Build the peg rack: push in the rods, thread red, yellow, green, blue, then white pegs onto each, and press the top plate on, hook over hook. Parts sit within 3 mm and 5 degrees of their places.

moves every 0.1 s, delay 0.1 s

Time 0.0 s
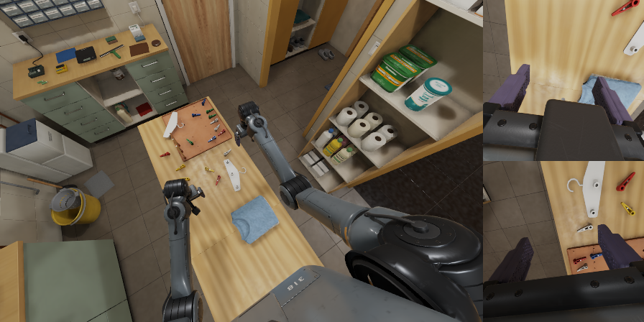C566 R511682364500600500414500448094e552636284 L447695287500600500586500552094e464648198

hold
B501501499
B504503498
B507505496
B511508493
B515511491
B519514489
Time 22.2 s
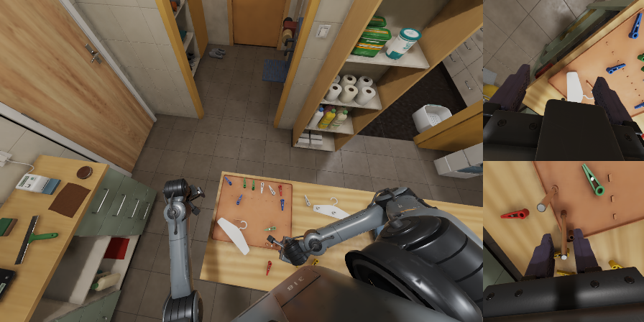C566 R550725234499600500531500595030e622627269 L442697286500600500586500551094e459650198

hold
hold
hold
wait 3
R500492500
R500484500
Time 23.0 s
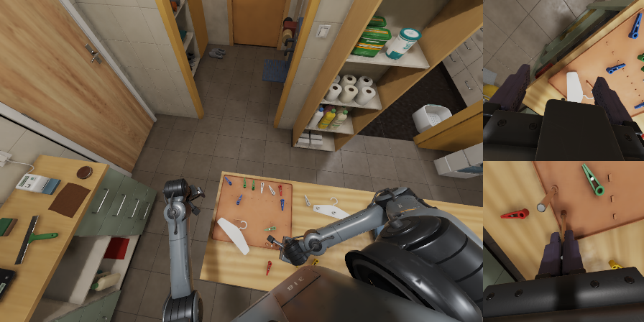C566 R550725234500600500531500595007e622627269 L442697286500600500586500551094e459650198

R501477500
R502474501500501499500
R508479504500504499500
R517487508500509500500
R533494516500516500500
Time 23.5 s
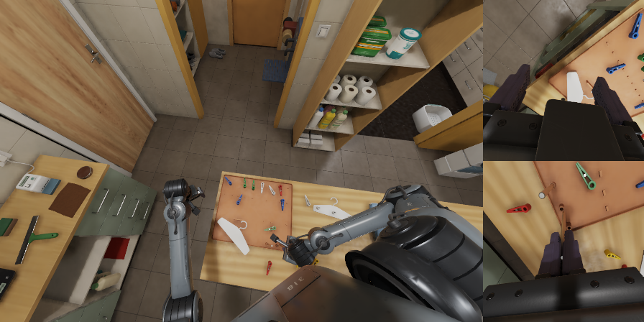C566 R553713235500600500535500594007e626622270 L442697286500600500586500551094e459650198

R546498523500522500500
R552500526500525500500
R553500526500526500500
R553501526500527500500
R553501526500527500500
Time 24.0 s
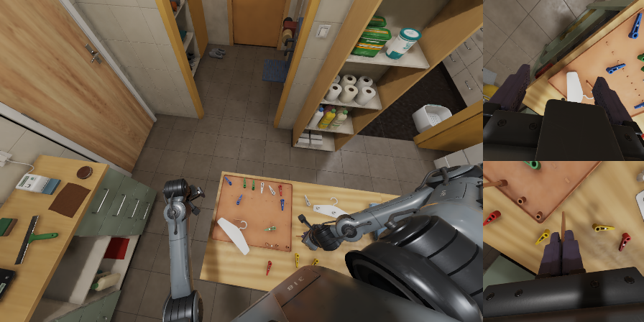C566 R576712247500600500568500573007e639599276 L442697286500600500586500551094e459650198

R553500526500526500500
R553500526500526500500
R554500527500527500500
R554500526500526500500
R554500526500526500500
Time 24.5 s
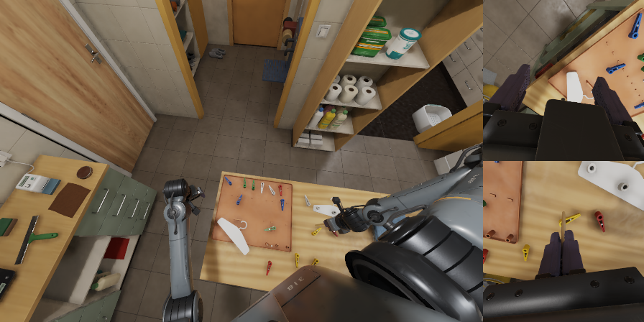C566 R605713261500600500595500530007e641577283 L442697286500600500586500551094e459650198

R553501526500526500500
R552501526500526499500
R549500523500525499500
R538500518501519500500
R526500513501513500500
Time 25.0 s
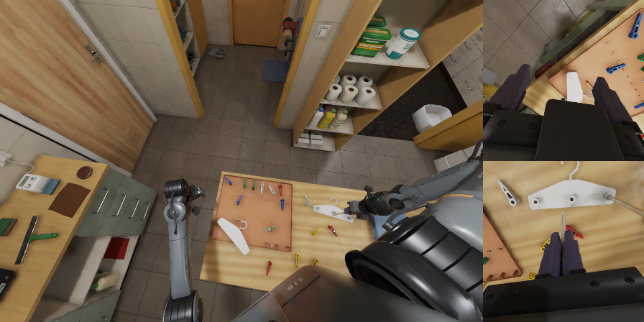C566 R636713276500600500597500477007e641568285 L442697286500600500586500551094e459650198

R513500506
hold
R500500500500500499500
hold
R500500500
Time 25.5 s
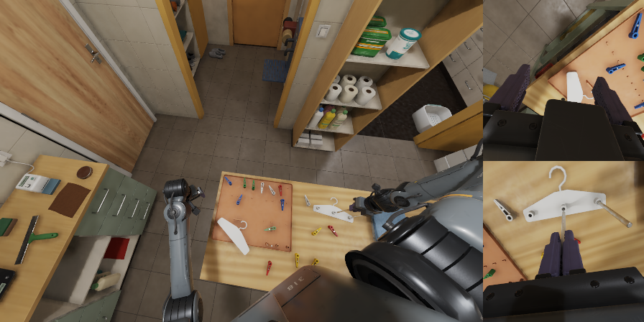C566 R641713278500600500595500469007e641567285 L442697286500600500586500551094e459650198

hold
hold
R500505500
R499510500
R499512500
R500510500
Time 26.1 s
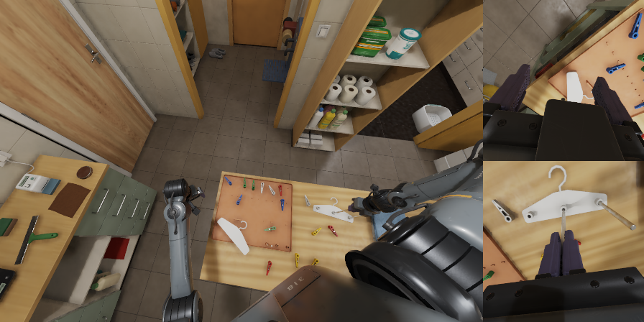C566 R641716278500600500595500469007e641570285 L442697286500600500586500551094e459650198

R500506501
hold
hold
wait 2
R500501500
R500503500
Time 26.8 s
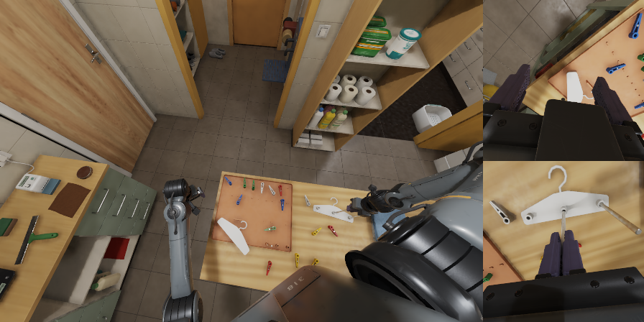C566 R641718279500600500595500469007e641572284 L442697286500600500586500551094e459650198

R500505500
R500506500
R500505500
R500505500
R500505500
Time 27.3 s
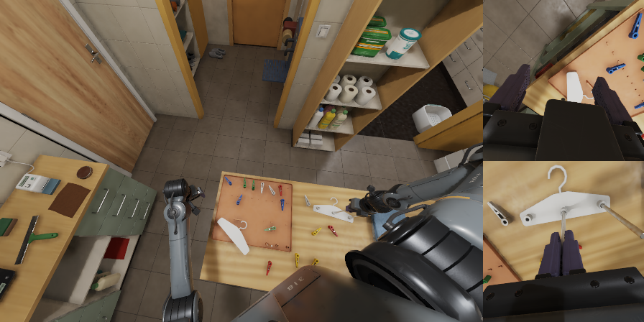C566 R641721279500600500595500469007e641575283 L442697286500600500586500551094e459650198

R500505500
R500505500
R500506500
R500506500
R500505500
